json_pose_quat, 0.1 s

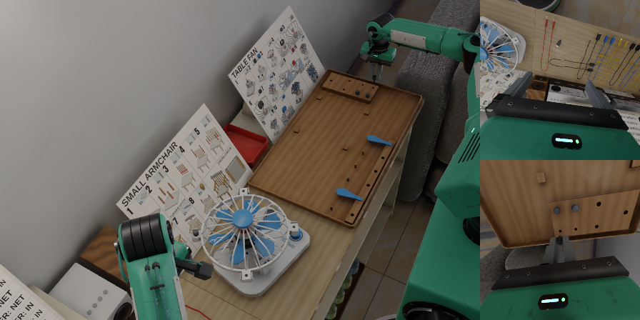R 488 -795 83, 0 0 -100, 100 0 0, 13. L 537 333 429, 0 0 -100, 0 100 0, 110. Base. Camera 140 598 1322, 37 -53 -76, -87 -47 -10
{"right": {"position": [0.488, -0.795, 0.083], "rotation": [0.001, -0.707, -0.707, 0.001], "gripper": 0.013}, "left": {"position": [0.537, 0.333, 0.429], "rotation": [0.001, 0.000, -1.000, 0.000], "gripper": 0.110}, "base": [0.000, 0.000, 0.000]}

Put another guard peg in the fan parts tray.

{"right": {"position": [0.488, -0.796, 0.073], "rotation": [0.000, -0.707, -0.707, 0.000], "gripper": 0.000}, "left": {"rotation": [0.001, 0.000, -1.000, 0.001]}}
